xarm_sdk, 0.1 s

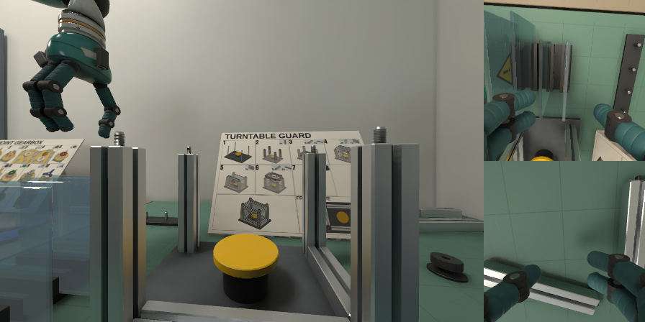R 386 -491 85, 1 0 -100, 0 -100 0, 44, tips 0 -31 145, 12 30 147, -12 30 146. L 448 315 236, 0 0 -100, 100 1 0, 56, tips 0 37 145, 12 -35 146, -12 -36 147. Base. Head 6 0. Camera 191 9 174, 100 10 0, 10 -100 0
right.set_servo_cartesian([386.2, -491.4, 84.5, -179.9, -0.4, 0.0])
right.set_gripper_position(297)
right.move_thumb(0.0, -31.3, 145.3)
right.move_index(11.5, 30.0, 146.7)
right.move_middle(-11.5, 29.6, 146.3)
left.set_servo_cartesian([447.8, 314.5, 235.9, 179.8, 0.1, 90.4])
left.set_gripper_position(375)
left.move_thumb(0.0, 37.2, 145.4)
left.move_index(11.5, -35.4, 146.4)
left.move_middle(-11.5, -35.6, 146.5)
base.move(0.0, 0.0, 0.0)
head.move(5.6, 0.1)

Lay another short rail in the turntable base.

right.set_servo_cartesian([386.3, -533.6, 86.5, -180.1, -0.4, 0.0])
right.move_thumb(0.0, -31.4, 145.2)
right.move_index(11.5, 29.7, 146.6)
right.move_middle(-11.5, 29.7, 146.2)
left.set_servo_cartesian([447.9, 314.5, 235.8, 179.8, 0.1, 90.4])
left.move_thumb(0.0, 37.3, 145.4)
left.move_index(11.5, -35.1, 146.4)
left.move_middle(-11.5, -35.0, 146.6)
base.move(0.1, 0.0, 0.0)
